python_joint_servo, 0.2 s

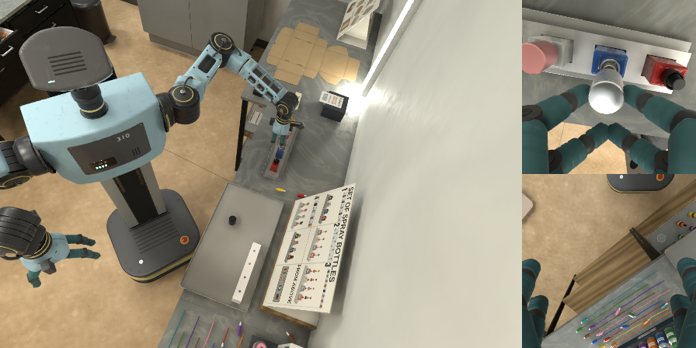R joints -20 131 45 121 132 -85 -38, 357 -202 399, 0 0 -100, 0 100 0, 112, tips 19 -66 131, 19 66 131, -19 66 131, -19 -66 131. L joints 87 135 -107 108 -94 71 -67, 137 605 134, 0 0 -100, 77 -64 0, 22, tips 19 17 131, 19 -21 132, -19 -6 127, -19 5 127. Torso joints 725. Base. Camera 711 15 1198, -37 35 -86, 51 85 13
right.servo_j([-0.340, 2.281, 0.782, 2.120, 2.302, -1.477, -0.660])
right.gripper.move(0.112)
right.move_thumb(0.019, -0.066, 0.131)
right.move_index(0.019, 0.066, 0.131)
right.move_middle(-0.019, 0.066, 0.131)
right.move_ring(-0.019, -0.066, 0.131)
left.servo_j([1.510, 2.365, -1.862, 1.889, -1.640, 1.235, -1.168])
left.gripper.move(0.022)
left.move_thumb(0.019, 0.017, 0.131)
left.move_index(0.019, -0.021, 0.132)
left.move_middle(-0.019, -0.006, 0.127)
left.move_ring(-0.019, 0.005, 0.127)
torso.move(0.725)
base.move(0.000, 0.000, 0.000)

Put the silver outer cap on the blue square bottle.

right.servo_j([-0.340, 2.283, 0.784, 2.118, 2.304, -1.479, -0.661])
left.servo_j([1.517, 2.312, -1.881, 1.860, -1.672, 1.246, -1.134])
left.gripper.move(0.007)
left.move_thumb(0.019, 0.001, 0.125)
left.move_index(0.020, 0.007, 0.119)
left.move_middle(-0.019, 0.005, 0.121)
left.move_ring(-0.019, -0.006, 0.121)
torso.move(0.724)
